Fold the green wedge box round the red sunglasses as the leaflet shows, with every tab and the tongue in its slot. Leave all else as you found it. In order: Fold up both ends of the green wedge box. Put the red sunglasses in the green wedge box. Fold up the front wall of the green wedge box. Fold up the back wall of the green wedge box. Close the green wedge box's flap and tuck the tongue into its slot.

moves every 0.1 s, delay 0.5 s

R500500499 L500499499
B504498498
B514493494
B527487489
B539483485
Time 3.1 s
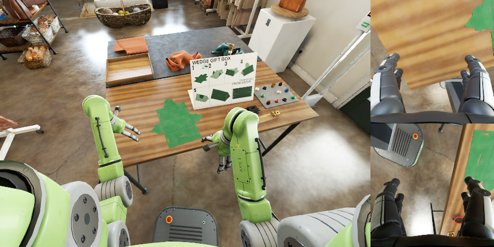C555 R530646316486599505461489592126t518426647i518574647m482574647r482426647e547616243 L420659348502599512599499489126t518574647i518426647m482426647r482574647e442625272

B545480482
B546478482
B542480483
B534484487
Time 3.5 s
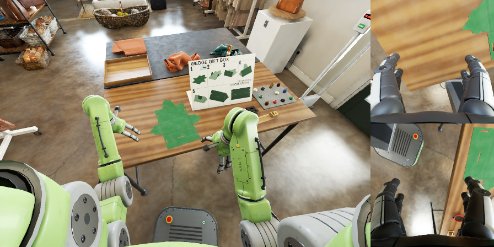C554 R531646317486599506461489592126t518426647i518574647m482574647r482426647e548617244 L421658349503599513599499489126t518574647i518426647m482426647r482574647e442625273

B522490491
hold
hold
hold
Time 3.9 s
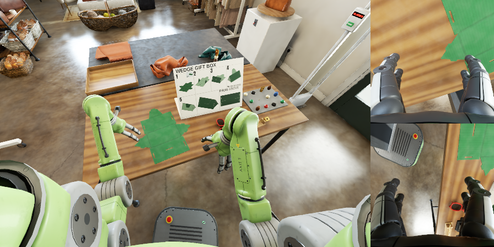C555 R530647315486599505461490592126t518426647i518574647m482574647r482426647e546616239 L420659347502599512599499489126t518574647i518426647m482426647r482574647e440625268

hold
R502501503 L502501503
hold
hold
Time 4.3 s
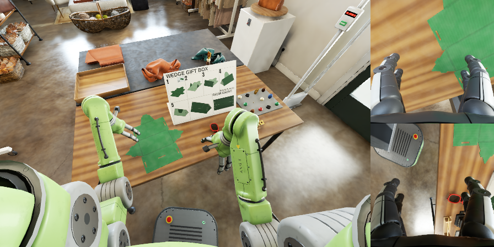C555 R529646315485599505461489592126t518426647i518574647m482574647r482426647e546616241 L420659346502599512599500489126t518574647i518426647m482426647r482574647e440625270

hold
hold
hold
hold
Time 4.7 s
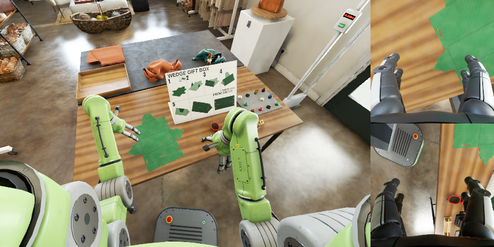C555 R530646316486599505461490592126t518426647i518574647m482574647r482426647e547616243 L420659348502599512599499489126t518574647i518426647m482426647r482574647e441625272

hold
hold
hold
hold
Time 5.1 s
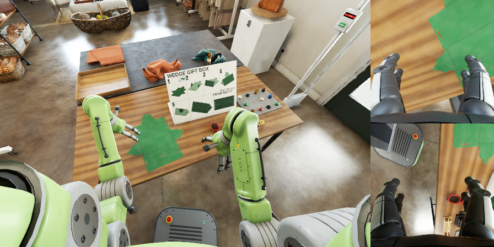C554 R530646316486599505461489592126t518426647i518574647m482574647r482426647e547616243 L420659348502599512599499489126t518574647i518426647m482426647r482574647e442625273

hold
hold
hold
hold
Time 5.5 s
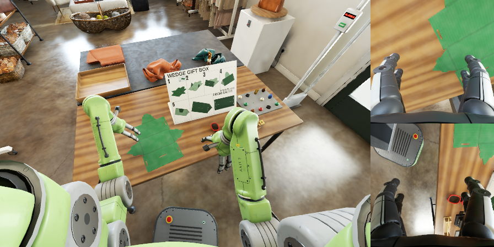C555 R530646316486599505461489592126t518426647i518574647m482574647r482426647e547616243 L420659348502599512599499489126t518574647i518426647m482426647r482574647e441625272

hold
hold
hold
hold
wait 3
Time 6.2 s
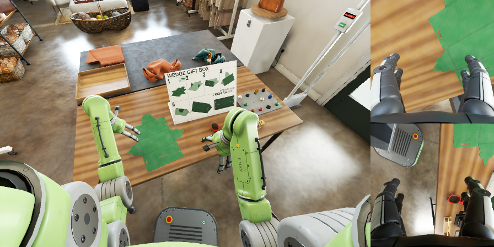C555 R530646316486599505461489592126t518426647i518574647m482574647r482426647e547616243 L420659348502599512599499489126t518574647i518426647m482426647r482574647e441625272

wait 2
R496501506500495500500t500503500i500497500m500497500r500503500 L501501496500511501500t500497500i500504500m500504500r500496500
R491503513501489499500t500509500i500491500m500491500r500509500e498495514 L501503494500522502500t500491500i500509500m500509500r500491500
R488504517501485499500t500512500i500488500m500488500r500512500 L501505493499526502500t500488500i500512500m500512500r500488500
R487504519501484499500t500510500i500489500m500489500r500511500 L501504493499526502500t500490500i500511500m500511500r500489500
R487504520502484499500t500507500i500489500m500489500r500511500 L501504493500526502500t500493500i500511500m500511500r500489500
R486504520502484499500t500505500i500489500m500489500r500511500e497502511 L500504493500526502500t500494500i500511500m500511500r500489500e501500495
R487504519502484499500t500505500i500489500m500489500r500511500e494498521 L501504492500526502500t500495500i500511500m500511500r500489500
R487504519501483499500t500506500i500489500m500489500r500511500 L501504492500526501500t500494500i500511500m500511500r500489500
